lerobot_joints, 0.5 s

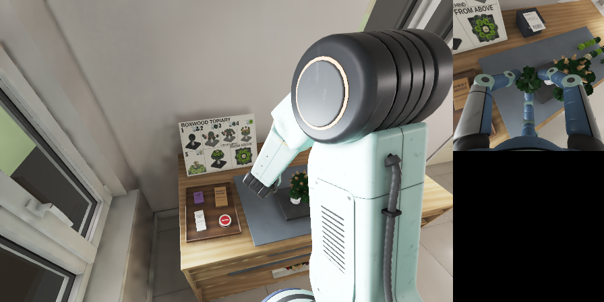R joints 3 19 140 59 -37 83, 443 -153 1017, 51 -55 -66, -81 -56 -17, 33, tips 0 -23 146, 21 13 146, -21 13 146. Torso joints 322. Base. Head -20 42. Camera 46 181 1580, 70 -25 -67, -34 -94 0
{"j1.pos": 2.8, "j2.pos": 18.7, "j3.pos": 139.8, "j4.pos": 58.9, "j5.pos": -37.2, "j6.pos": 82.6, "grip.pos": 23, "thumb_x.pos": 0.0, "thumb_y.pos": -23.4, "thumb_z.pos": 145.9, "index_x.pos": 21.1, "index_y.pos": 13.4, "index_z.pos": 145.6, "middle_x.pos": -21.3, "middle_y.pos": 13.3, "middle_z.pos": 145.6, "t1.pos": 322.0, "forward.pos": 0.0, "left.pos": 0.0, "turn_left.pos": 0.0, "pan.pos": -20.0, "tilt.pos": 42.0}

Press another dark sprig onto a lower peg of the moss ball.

{"j1.pos": -7.2, "j2.pos": 32.6, "j3.pos": 132.8, "j4.pos": 79.4, "j5.pos": -60.1, "j6.pos": 78.8, "grip.pos": 13, "thumb_x.pos": 0.0, "thumb_y.pos": -9.3, "thumb_z.pos": 139.6, "index_x.pos": 1.4, "index_y.pos": 3.1, "index_z.pos": 136.2, "middle_x.pos": -0.8, "middle_y.pos": 3.0, "middle_z.pos": 134.7, "t1.pos": 322.0, "forward.pos": 0.0, "left.pos": 0.0, "turn_left.pos": 0.0, "pan.pos": -19.8, "tilt.pos": 42.1}
